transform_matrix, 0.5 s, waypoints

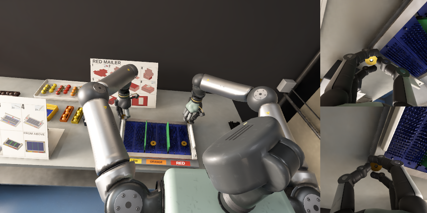R 629 -70 43, -9 0 -100, -37 93 3, 21, tips 0 -14 143, 23 -3 139, 0 24 148, -23 -3 139. L 627 326 42, -9 1 -100, -83 -55 7, 21, tips 0 15 143, 23 3 139, 0 -24 148, -23 3 139. Base. Camera -83 214 806, 73 -9 -68, -2 -99 11
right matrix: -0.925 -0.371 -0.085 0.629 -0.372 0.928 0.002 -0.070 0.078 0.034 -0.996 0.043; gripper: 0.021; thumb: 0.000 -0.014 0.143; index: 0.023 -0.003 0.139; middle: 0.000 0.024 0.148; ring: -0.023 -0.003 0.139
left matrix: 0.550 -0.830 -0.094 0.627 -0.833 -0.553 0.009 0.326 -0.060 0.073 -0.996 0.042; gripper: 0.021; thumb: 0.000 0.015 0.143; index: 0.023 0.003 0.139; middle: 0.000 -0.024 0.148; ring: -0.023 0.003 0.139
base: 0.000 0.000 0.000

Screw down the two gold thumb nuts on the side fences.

right matrix: -0.966 -0.242 -0.088 0.628 -0.243 0.970 0.004 -0.070 0.084 0.025 -0.996 0.044; gripper: 0.006; thumb: 0.000 0.009 0.130; index: 0.023 -0.001 0.140; middle: 0.000 -0.007 0.136; ring: -0.023 0.000 0.140
left matrix: 0.426 -0.900 -0.093 0.627 -0.903 -0.429 0.011 0.326 -0.050 0.079 -0.996 0.041; gripper: 0.007; thumb: 0.000 -0.011 0.129; index: 0.023 0.001 0.140; middle: 0.000 0.007 0.135; ring: -0.023 0.001 0.140
